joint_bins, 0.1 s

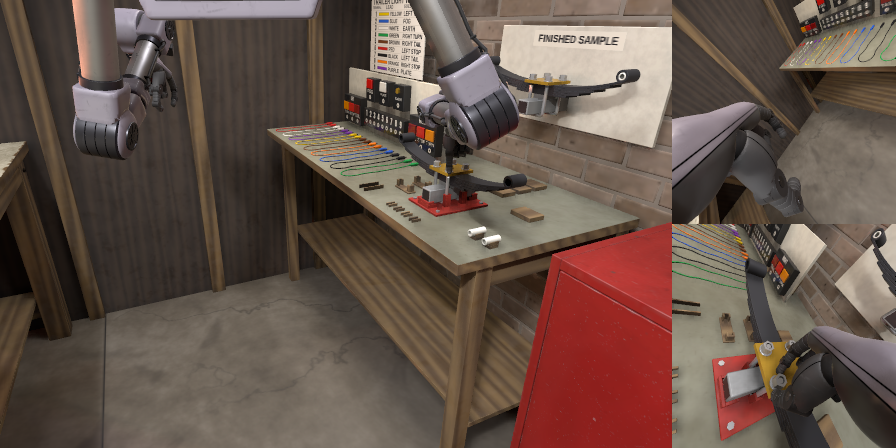R joints -14 30 102 9 -55 35, 413 -460 983, 0 1 -100, 92 -38 -1, 11, tips 14 28 124, 22 64 125, 5 45 63, -12 42 56, -28 39 51. L joints 1 10 129 8 -92 6, 441 299 1143, 0 0 -100, -100 1 0, 38, tips 15 -10 115, 24 -82 117, 5 -43 74, -11 -40 66, -27 -38 59. Torso joints 758. Base. Camera -770 -140 1353, 91 -1 -41, -1 -100 -1

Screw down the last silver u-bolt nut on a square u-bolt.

129 141 125 172 134 76 30 128 128 128 128 128 128 128 128 130 128 128 130 128 128 129 128 128 128 128 128 128 100 128 128 128 128 128 128 128 128 128 128 128 128 128 128 128 128 128 128 128
